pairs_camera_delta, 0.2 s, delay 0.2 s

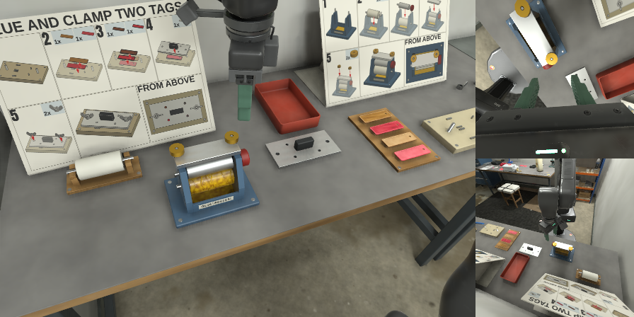R 13 -97 550, -2 69 72, 7 -72 69, 54. Base. Camera 535, 2 -69 -72

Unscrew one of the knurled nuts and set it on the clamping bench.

position x=-24 y=+22 z=+30 rotation rx=-0.3 ry=+7.9 rz=+8.6 grip=-4 | base forward=+0 left=+0 turn_left=+0.0
